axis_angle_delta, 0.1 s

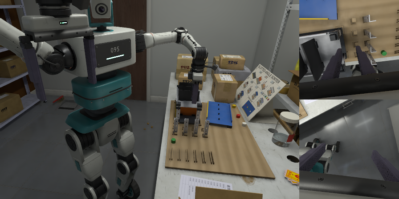R 371 -347 489, 0 0 -100, 0 -100 0, 128. L 369 356 193, -1 1 -100, 54 -84 -1, 38. Base. Camera 833 -583 684, -58 69 -44, 77 64 1

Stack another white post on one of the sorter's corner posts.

right position: 0.0 0.0 -0.1; rotation: 0.75 0.64 -0.18 0.1
left position: 3.5 -3.6 -2.7; rotation: -0.31 -0.95 0.00 0.6
